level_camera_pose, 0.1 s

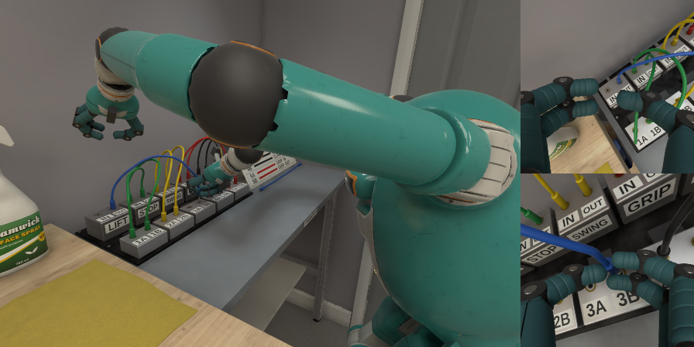R -174 339 790, -65 67 36, 68 31 66, 1, tips 0 -9 129, 12 12 132, -12 6 130. L -327 141 626, -46 70 55, 88 27 40, 16, tips 0 18 130, 12 -16 131, -12 -16 131. Base. Camera 1262, 1 33 94, 100 -3 0
R456585447435567536568531566001t500500500i500500500m500500500 L418535406454570555588527540016t500500500i500500500m500500500 B500500500

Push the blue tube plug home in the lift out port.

R457586447435567536568531566000t500511491i500481485m500505504 Li500499500
